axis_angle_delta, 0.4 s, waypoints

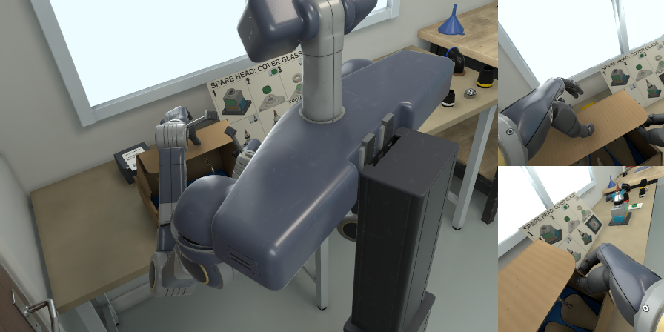R 501 -263 1010, 84 -11 -53, -13 -99 0, 0, tips 12 37 124, 19 50 123, 6 49 124, -10 43 56, -22 41 51. L 557 -155 1133, 22 -50 -84, -79 41 -45, 68, tips 16 -7 124, 24 -91 125, 7 -91 125, -10 -40 66, -21 -39 59. Base. Camera -278 492 1807, 55 -56 -62, -77 -63 -11

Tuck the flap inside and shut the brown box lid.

right position: 0.1 0.1 0.2; rotation: 0.13 0.16 0.98 0.4; gripper: 0.0; thumb: -0.2 3.2 -1.6; index: 0.1 -1.4 -0.7; middle: -0.1 -1.2 -0.7; ring: 0.0 0.0 0.0; little: 0.0 0.0 0.0
left position: 1.5 -0.6 -3.3; rotation: -0.32 -0.94 -0.12 0.9; gripper: 8.1; thumb: -0.3 1.3 -0.1; index: 0.0 0.0 0.0; middle: 0.0 0.0 0.0; ring: 0.0 0.0 0.0; little: 0.0 0.0 0.0
base: 0.0 0.0 0.0
